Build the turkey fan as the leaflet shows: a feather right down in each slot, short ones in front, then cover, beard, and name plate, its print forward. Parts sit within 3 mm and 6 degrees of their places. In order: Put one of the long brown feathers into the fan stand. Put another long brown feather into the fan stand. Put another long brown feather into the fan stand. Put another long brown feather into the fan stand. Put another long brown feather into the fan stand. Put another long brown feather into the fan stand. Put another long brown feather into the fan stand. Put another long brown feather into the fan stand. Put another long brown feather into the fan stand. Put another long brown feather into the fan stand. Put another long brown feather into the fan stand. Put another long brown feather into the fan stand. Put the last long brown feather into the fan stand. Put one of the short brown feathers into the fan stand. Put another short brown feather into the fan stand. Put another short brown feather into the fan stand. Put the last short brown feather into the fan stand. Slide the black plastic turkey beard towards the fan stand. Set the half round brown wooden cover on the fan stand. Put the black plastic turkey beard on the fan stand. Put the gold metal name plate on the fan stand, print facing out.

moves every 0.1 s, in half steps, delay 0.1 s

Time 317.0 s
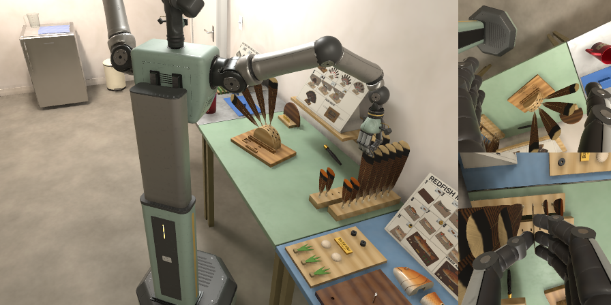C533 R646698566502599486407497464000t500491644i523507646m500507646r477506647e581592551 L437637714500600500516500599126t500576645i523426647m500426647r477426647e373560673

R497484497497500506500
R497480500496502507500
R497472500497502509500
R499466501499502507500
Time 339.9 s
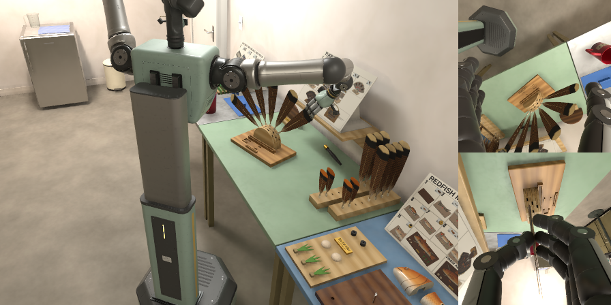C533 R602698651457582538425491435000t500491644i523507647m500507646r477507647e591613562 L437637714500600500516500599126t500576645i523426647m500426647r477426647e373560672

R492504500
R493504502
R492504503
R490504502
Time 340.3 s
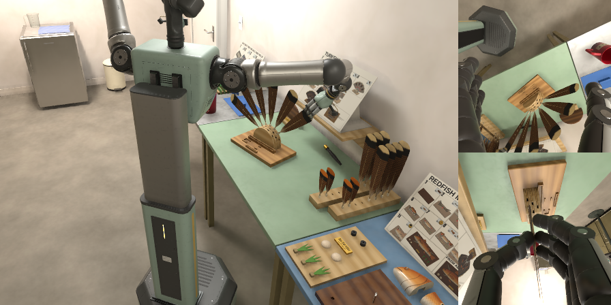C533 R601699652457582538425491435000t500491644i523507647m500507646r477507647e591613562 L437637714500600500516500599126t500576645i523426647m500426647r477426647e373560672

R490502502
R492504500
R492504500
R493504502
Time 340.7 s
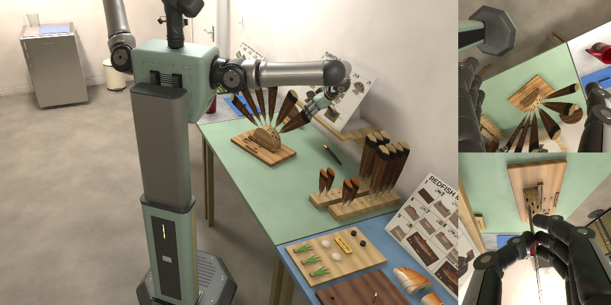C533 R600700652457582537425491435000t500492644i523507647m500507646r477507647e592615563 L437637714500600500516500599126t500576645i523426647m500426647r477426647e373560672

R493504502
R496496496
hold
hold
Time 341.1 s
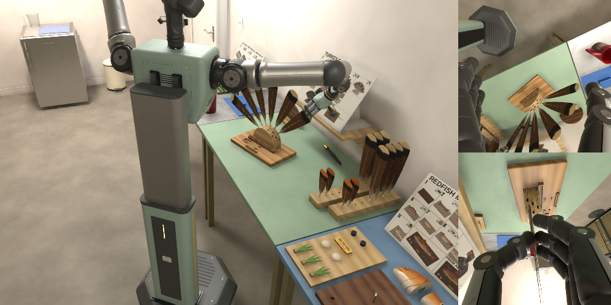C533 R600700653457582538425491435000t500492644i523507647m500507646r477507647e592615563 L437637714500600500516500599126t500576645i523426647m500426647r477426647e373560672

hold
R496498496
hold
Rt500505498i500496498r500496498
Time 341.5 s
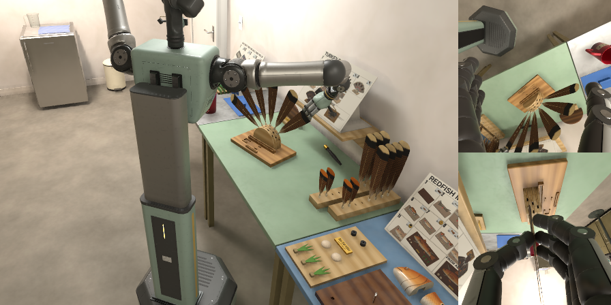C533 R600700653457582538425491435000t500492644i523507647m500507646r477507647e592615563 L437637714500600500516500599126t500576645i523426647m500426647r477426647e373560672

Rt500502499i500498499m500499499r500498499
Rt500499500i500501500m500501500r500501500
hold
Rt500499500i500501500m500501500r500501500
Rt500499500i500501500m500501500r500501500
R496498496t500497500i500503500m500503500r500503500
Rt500493500i500507500m500507500r500507500
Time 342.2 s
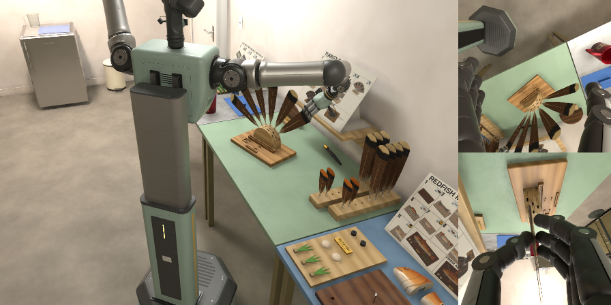C533 R600700653457582538425491435001t500490645i523509647m500509646r477509647e592615563 L437637714500600500516500599126t500576645i523426647m500426647r477426647e373560672

Rt500491500i500509500m500509501r500509500
Rm500507501
hold
hold
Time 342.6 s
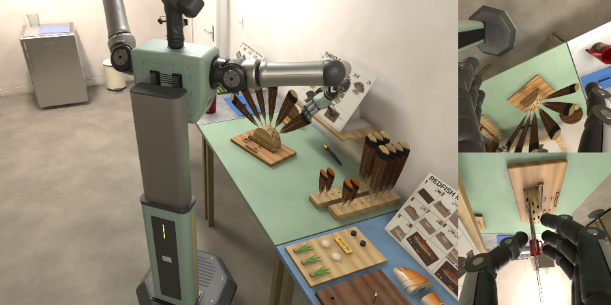C533 R600700653457582538425491435019t500481645i523518647m500518647r477518647e592615563 L437637714500600500516500599126t500576645i523426647m500426647r477426647e373560672

hold
hold
R500488492
R504478487
R512468481499500499500
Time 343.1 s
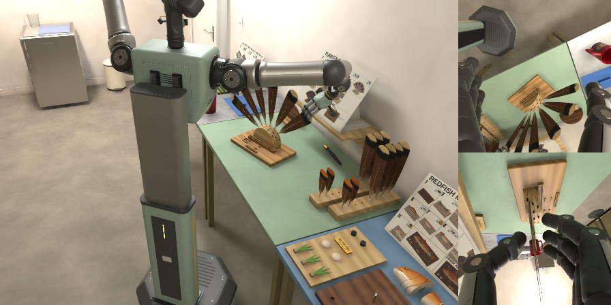C533 R601699652457582538425491435019t500480645i523518647m500518647r477518647e592615563 L437637714500600500516500599126t500576645i523426647m500426647r477426647e373560672

R519462471496500496500
R528466460487502490500
R533474451477504486500
R537480447473504482500
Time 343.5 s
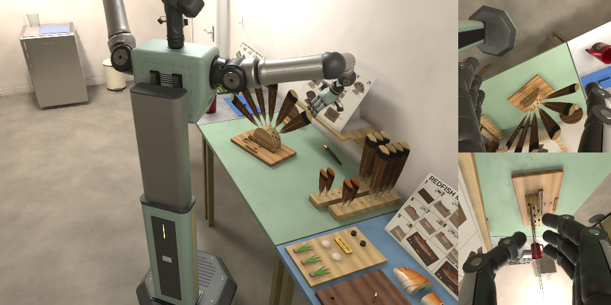C533 R608692644463588530423490437019t500480645i523518647m500518647r477518647e590605563 L437637714500600500516500599126t500576645i523426647m500426647r477426647e373560672

R537482447471504481500
R537482444470506482500
R539482443469506481500i500499500r500499500
R540482444470504479500t500501500m500499500
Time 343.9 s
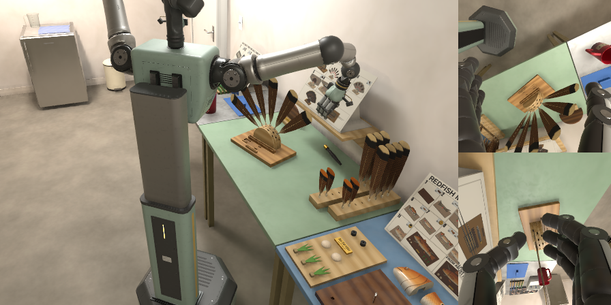C533 R617689632477597511419487443019t500480645i523518647m500518647r477518647e587593569 L437638714500600500516500599126t500576645i523426647m500426647r477426647e373560672

R540482444470504479500
R539484443470506479500
R539486443470506479500
R540488444470506479500
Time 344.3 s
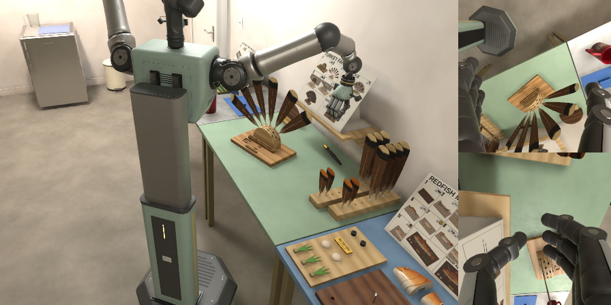C533 R626687621490599492416488448018t500481645i523517647m500517647r477517647e585587574 L437637714500600500516500599126t500576645i523426647m500426647r477426647e373560672

R540490444469506481500r500499500
R540490444469506481500
R540492444470504479500t500501500i500499500m500499500
R540492444470504479500t500502499i500498499r500498499
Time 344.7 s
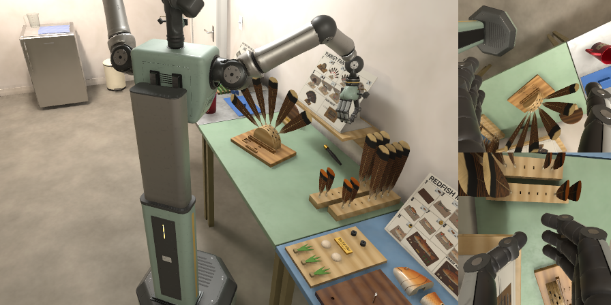C533 R636685609504595470412489454018t500481645i523517647m500517647r477517647e583582584 L437637714500600500516500599126t500576645i523426647m500426647r477426647e373560672

R540494444470506479500t500501500i500499500r500499500
R540494444470506479500t500501500i500499500m500499500r500499500
R539494443470504479500t500504499i500498499m500498499r500498499
R539496443470504479500t500499501i500501500m500499500r500500501
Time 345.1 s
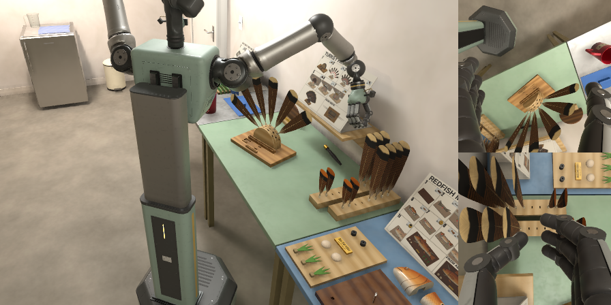C533 R647684595517583446408493460015t500483644i523515646m500516646r477515646e583584596 L437637714500600500516500599126t500576645i523426647m500426647r477426647e373560672

R539500443471506481500t500502500i500499500m500498500r500498500
R540510441474504483500t500499501i500500501m500500501r500500501
R540520444480502486500
R533528451489502492500m500501500r500501500
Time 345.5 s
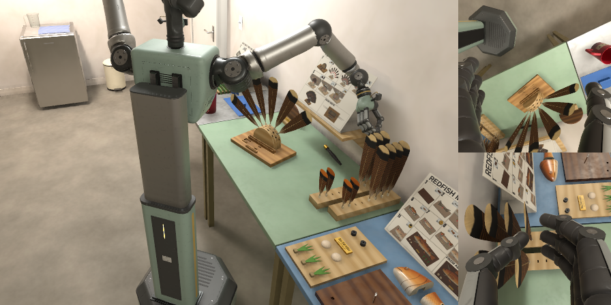C533 R656686583524569431407497464014t500483645i523515647m500515647r477515647e585593604 L437638714500600500516500599126t500576645i523426647m500426647r477426647e373560672

R523532461
R514526474
R508516483
R503506491
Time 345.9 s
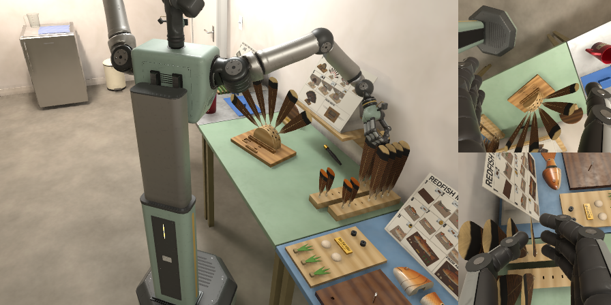C533 R661691577524567430406498465014t500483645i523515647m500515647r477515647e587598603 L437637714500600500516500599126t500576645i523426647m500426647r477426647e373560672

R497500497
R496498499499500499500
hold
hold
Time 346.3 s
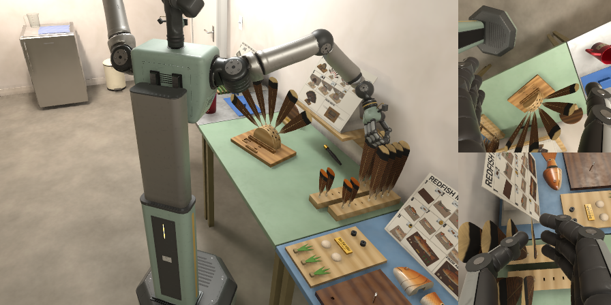C533 R661692576525567430406498465015t500483645i523515647m500515647r477515647e588599603 L437638714500600499516500599126t500576645i523426647m500426647r477426647e373560672

hold
hold
R494502500
R494506503501500499500
R496514501
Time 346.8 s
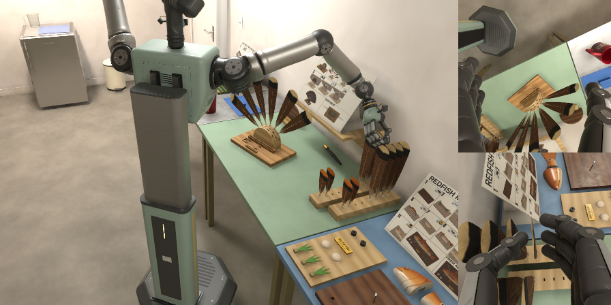C533 R661693577525567430406498465015t500483645i523515647m500515647r477515647e588600604 L437637714500600500516500599126t500576645i523426647m500426647r477426647e373560672

R496520499
R496522499
R496522499
R496518499
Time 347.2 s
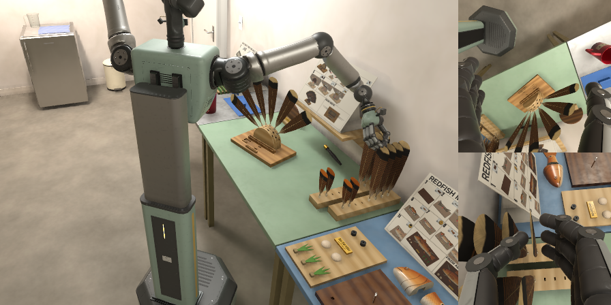C533 R661698577525567430406499465015t500483645i523515647m500515647r477515647e589603605 L437637714500600500516500599126t500576645i523426647m500426647r477426647e373560672

R497512497
hold
R496500499
Rt500502500i500498500m500498500r500498500
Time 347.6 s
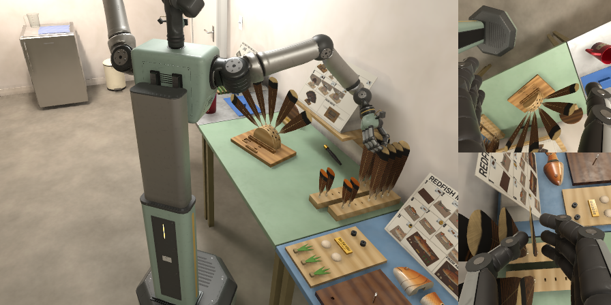C533 R661700577525567430406499465015t500483645i523515647m500515647r477515647e589605605 L437637714500600500516500599126t500576645i523426647m500426647r477426647e373560672

Rt500505500i500494500m500495500r500495500
Rt500505500r500495500
Rt500505500i500494500m500495500r500494500
Rt500505500i500494500m500495500r500494500
Rt500505500i500494500m500495500r500494500
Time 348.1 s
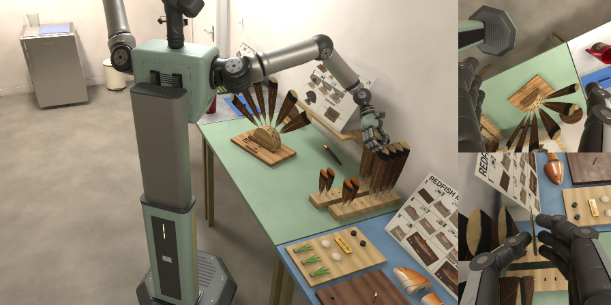C533 R661700577525567430406499465006t500487645i523510647m500511647r477510647e589605605 L437637714500600500516500599126t500576645i523426647m500426647r477426647e373560672

Rt500505500m500495500
Rt500502499i500498499m500499499r500498499
Rt500505497i500497498m500499499r500497498
Rt500508495i500496497m500497498r500496497
Rt500509496
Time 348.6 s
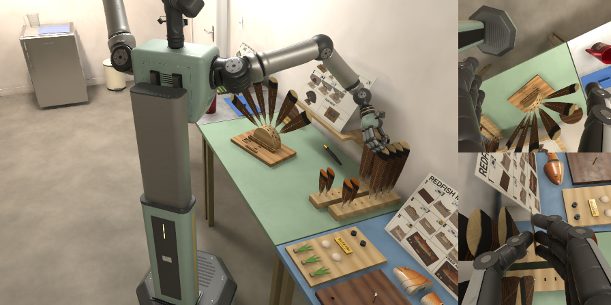C533 R661701577525567430406499465000t500491645i523506647m500507646r477507646e589605605 L437637714500600500516500599126t500576645i523426647m500426647r477426647e373560672

Ri500495498r500495498
hold
R496496499
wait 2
R497492500501502501500
R499486499500504503500
R497482497499506504500
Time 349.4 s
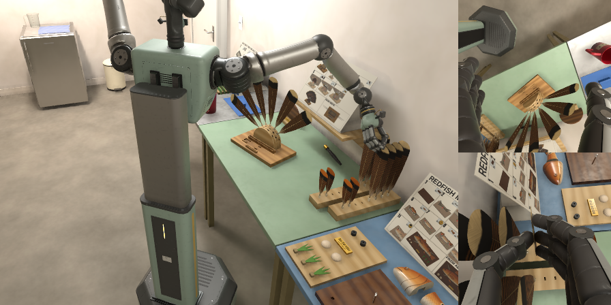C533 R661699577523567430406498466000t500491645i523506647m500507646r477507647e589605606 L437637714500600500516500599126t500576645i523426647m500426647r477426647e373560672

R496478499497508506500
R497472500499508504500
R497466500499506504500
R492462503
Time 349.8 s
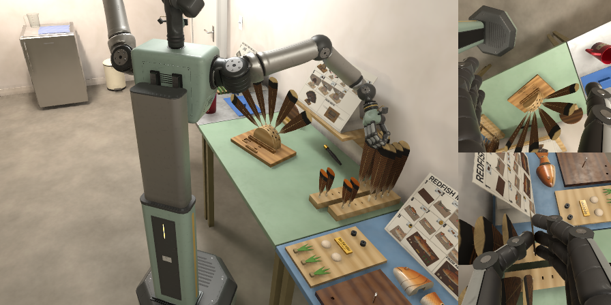C533 R661695577518567428404494471000t500491645i523506647m500507646r477507647e588606608 L437637714500600500516500599126t500576645i523426647m500426647r477426647e373560672

R483460509
R465470522
R452482535
R440488545
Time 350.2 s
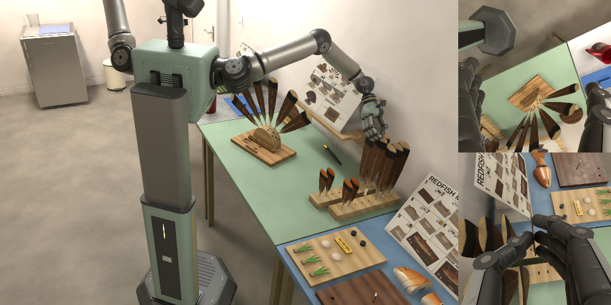C533 R656688581517567428404493471000t500491645i523506647m500507646r477507647e587600608 L437637714500600500516500599126t500576645i523426647m500426647r477426647e373560672

R431488551e479470524
R429488553e474466533
R427488555503500503500
R426490556509498506500
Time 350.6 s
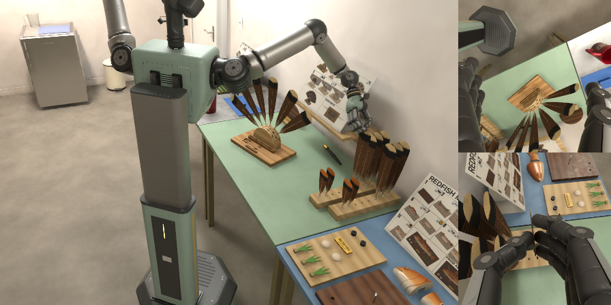C533 R642686593517567428404493471000t500491645i523506647m500507646r477507647e582592612 L437637714500600499516500599126t500576645i523426647m500426647r477426647e373560672

R427494555513496507500
R434496550519492510500
R443500545524490512500
R451504539526490514500
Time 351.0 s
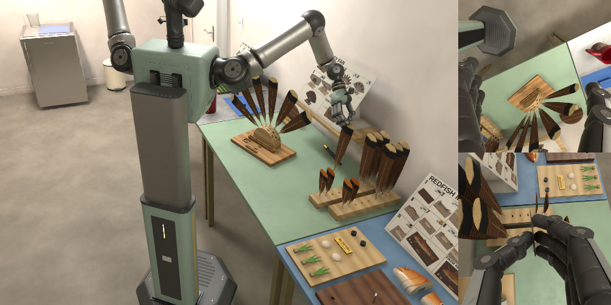C533 R628686605516576437407491465000t500491645i523506647m500507646r477507647e579584609 L437637714500600499516500599126t500576645i523426647m500426647r477426647e373560672

R458506532526490514500
R461508532526490514500
R462508530526488514500
R461506532526488514500
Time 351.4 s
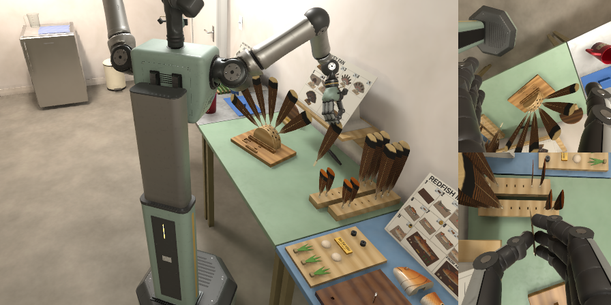C533 R618688614512589456411490455000t500491645i523506647m500507646r477507647e580579594 L437637714500600499516500599126t500576645i523426647m500426647r477426647e373560672

R462506530526490514500
R465508530526490514500
R466512526527490515500
R473522522527492515500
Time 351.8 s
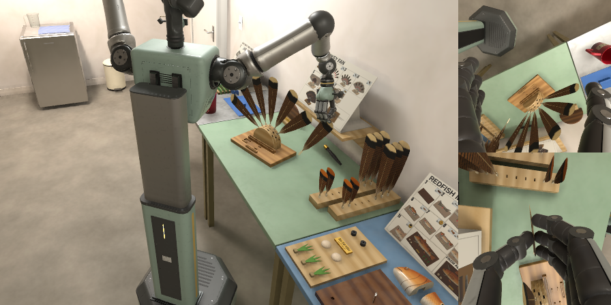C533 R612690621506596472416490447000t500491645i523506647m500507646r477507647e581579585 L437637714500600499516501599126t500576645i523426647m500426647r477426647e373560672

R483530517526494517500
R493538513526496517500
R500546511526498517500
R507554507526498517500
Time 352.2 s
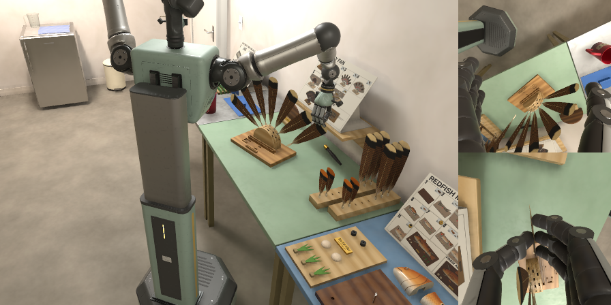C533 R609698625495600491419491442000t500491645i523506647m500507646r477507647e585586573 L437637714500600499516500599126t500576645i523426647m500426647r477426647e373560672

R513558501526500517500
R514556500523500517500
R513552501520500514500
R509548508516500512500
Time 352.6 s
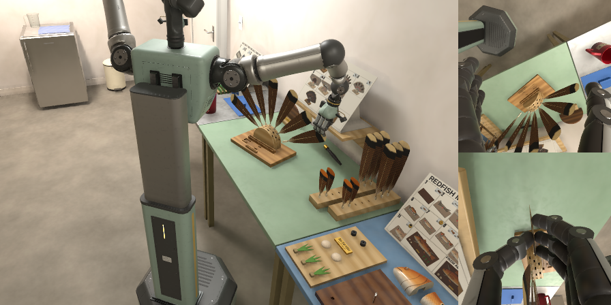C533 R612712626481598510421491440000t500491645i523506647m500507646r477507647e589601565 L437637714500600500516500599126t500576645i523426647m500426647r477426647e373560672

R505542518513500510500
R502536518510500507500
R499526518509498506500
R497518514
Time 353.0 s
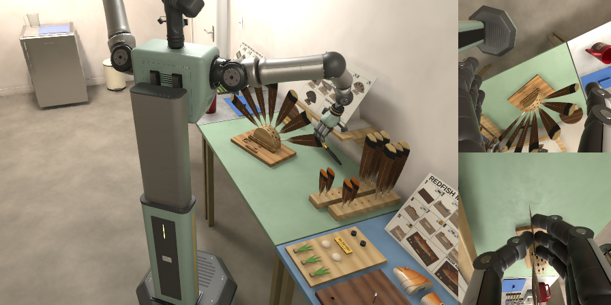C533 R613720630475595517422490439000t500491645i523506647m500507646r477507647e591609565 L437638714500600500516500599126t500576645i523426647m500426647r477426647e373560672

R497510509503500503500
R497504503
hold
hold
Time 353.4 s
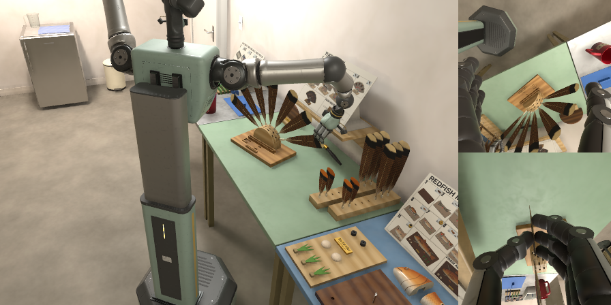C533 R613723632473594519422490438000t500491645i523506647m500507646r477507647e592614567 L437637714500600500516500599126t500576645i523426647m500426647r477426647e373560672

R497496500
hold
R499498501
R499498501
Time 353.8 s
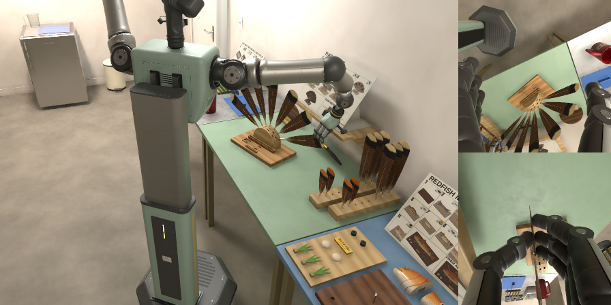C533 R614723633473594519422490438000t500491645i523506647m500507646r477507647e592614567 L437637714500600500516500599126t500576645i523426647m500426647r477426647e373560672

hold
R496496499
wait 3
R496498496
R496500496
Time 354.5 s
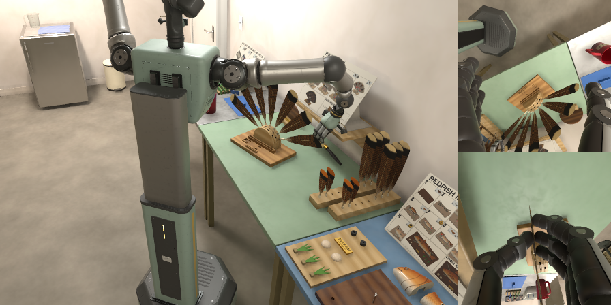C533 R614723634473594519422490438000t500491645i523506647m500507646r477507647e592614568 L437637714500600500516500599126t500576645i523426647m500426647r477426647e373560672

R494502497
R492502500
R490500504
R492500506
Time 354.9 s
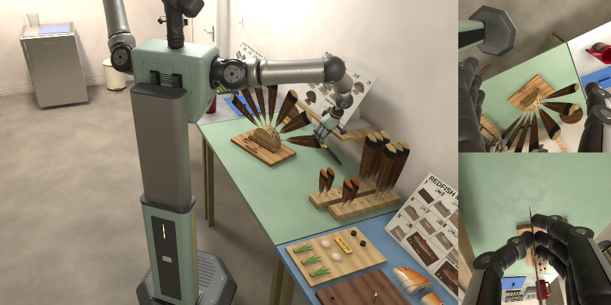C533 R613724634473594519422490438000t500491645i523506647m500507646r477507647e593614568 L437637714500600500516500599126t500576645i523426647m500426647r477426647e373560672

R492500503
R492500503
R492500503
R492500503
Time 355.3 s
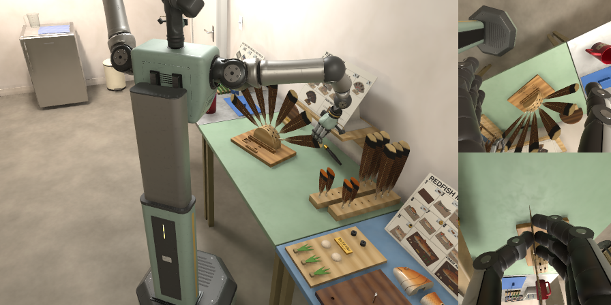C533 R612724635473594519422490438000t500491645i523506647m500507646r477507647e593614569 L437637714500600500516500599126t500576645i523426647m500426647r477426647e373560672

R492500503
R492500503
R492500503
R493500504
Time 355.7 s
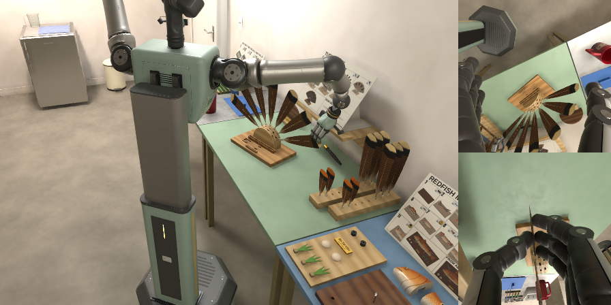C533 R611725637473594519422490438000t500491645i523506647m500507646r477507647e593614570 L437637714500600500516500599126t500576645i523426647m500426647r477426647e373560672

R492502503
R490502504
R490500504
R493500504
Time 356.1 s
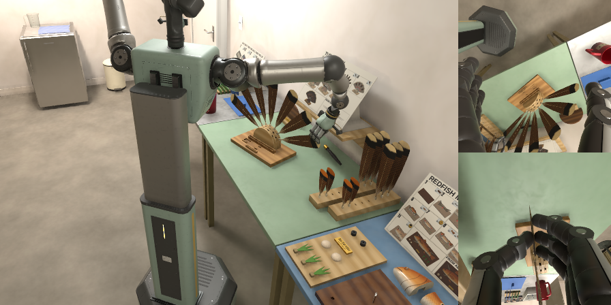C533 R610726638473594519422490438000t500491645i523506647m500507646r477507647e593614572 L437637714500600500516500599126t500576645i523426647m500426647r477426647e373560672

R493500504
R492500503
hold
R497496497
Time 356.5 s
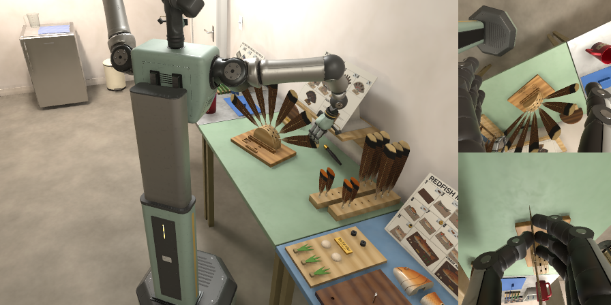C533 R609727639473594519422490438000t500491645i523506647m500507646r477507647e593614572 L437637714500600500516500599126t500576645i523426647m500426647r477426647e373560672

hold
hold
hold
hold
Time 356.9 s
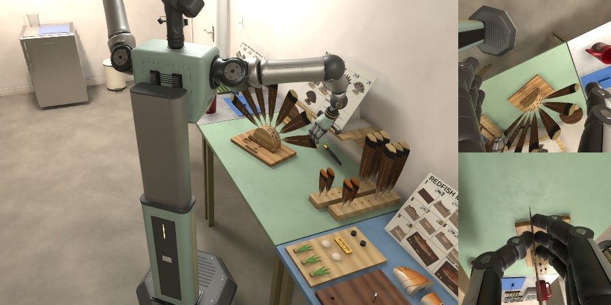C533 R609727639473594519422490438000t500491645i523506647m500507646r477507647e593614572 L437638714500600499516500599126t500576645i523426647m500426647r477426647e373560672

Ri500494498m500498500r500494498
Rt500506498i500496499m500499500r500496499
Rt500502500i500499500r500499500
Rt500499500i500501500m500500499r500501500
Rm500501500
Rt500499499i500501499r500501499
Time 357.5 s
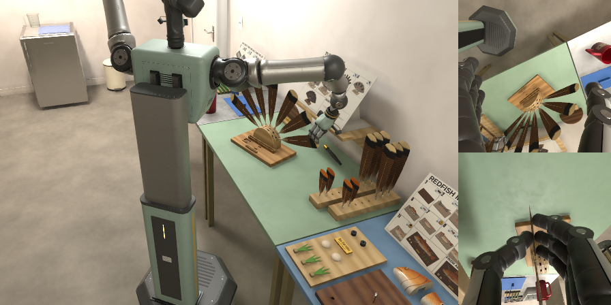C533 R609727639473594519422490438000t500490645i523507647m500508646r477508647e593614572 L437637714500600500516500599126t500576645i523426647m500426647r477426647e373560672

Ri500501500m500502500r500501500
Rt500496500i500504500m500504500r500504500
Rt500492500i500509500m500507500r500508500
Rt500490500i500510500m500509500r500509500
Rt500494500
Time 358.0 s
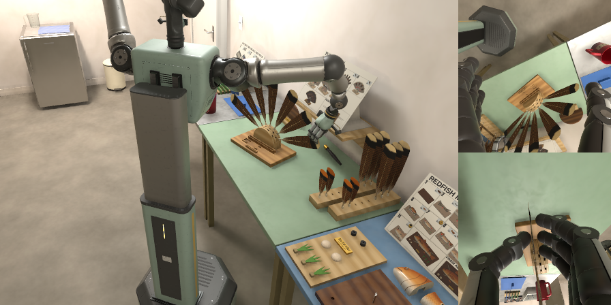C533 R609727639473594519422490438012t500483645i523514647m500514646r477514647e593614572 L437637714500600500516500599126t500576645i523426647m500426647r477426647e373560672

Ri500504500
hold
R496496499
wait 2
R497496497
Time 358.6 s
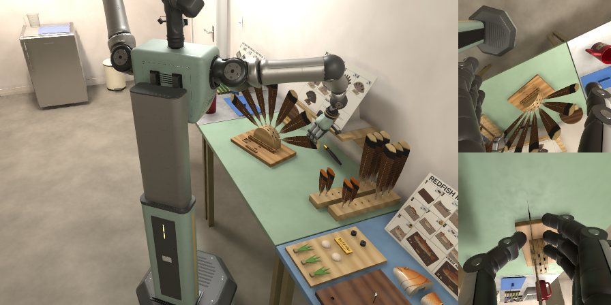C533 R609727639473594519422490438019t500481645i523518647m500518646r477518647e593614572 L437637714500600500516500599126t500576645i523426647m500426647r477426647e373560672

R500488494
R504478493
R506466491
R505456489499500499500m500499500
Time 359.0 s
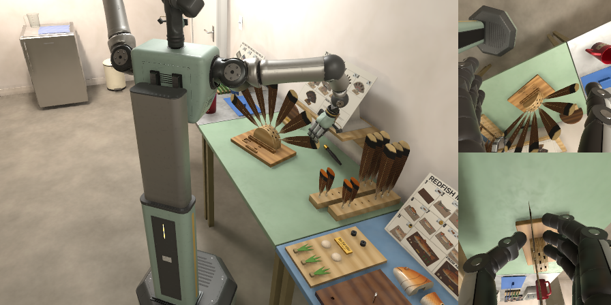C533 R610724638473594519422490438019t500481645i523518647m500518646r477518647e593613571 L437637714500600499516500599126t500576645i523426647m500426647r477426647e373560672

R504444484496502496500
R498436479493504493500t500501500i500498500r500498500
R492426470487508490500t500503499i500498499r500498499
R491422461484510488500t500501500i500498500m500499500r500498500
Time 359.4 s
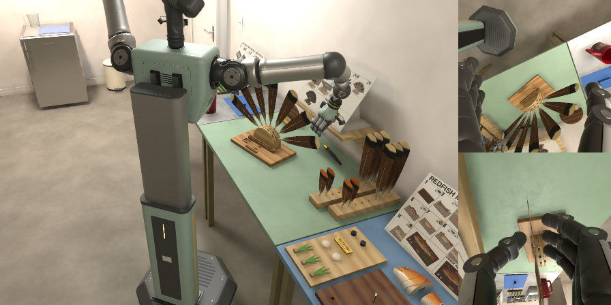C533 R611710634478596515419491441018t500481645i523517647m500517646r477517647e591606565 L437637714500600499516501599126t500576645i523426647m500426647r477426647e373560672

R502430443484510488500t500502500i500499500r500499500
R516446426484510490500t500504498i500497499m500498499r500497499
R527464415487508493500t500500501i500499500m500500501r500499500
R534474410490506493500i500501500m500499500r500501500
